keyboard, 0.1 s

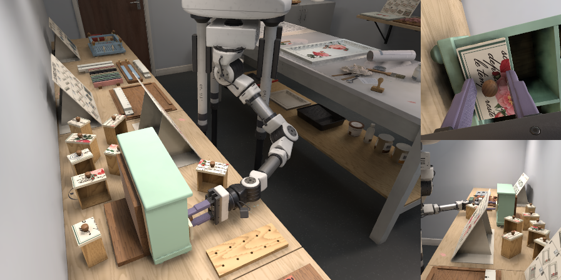R -58 647 567, -84 0 -54, 0 -100 0, 38. Base. Camera 718, 0 55 83, 100 0 0

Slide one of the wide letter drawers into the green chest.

> a2 s1
